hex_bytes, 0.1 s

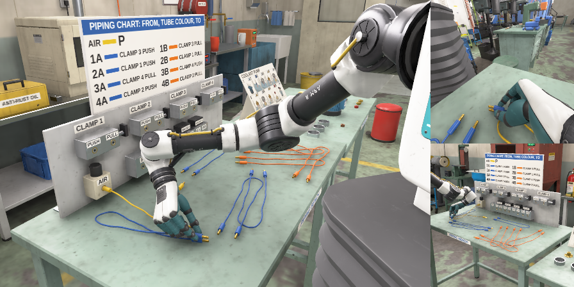R -46 503 653, 62 76 -18, -27 -1 -96, 1, tips 16 35 125, 16 57 126, 7 44 70, -10 41 62, -21 39 56. Base. Camera 528, 0 38 92, 100 -1 0

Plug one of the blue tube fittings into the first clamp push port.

800800800800800800FFF800800800800800800800800800800800800800800800800800800
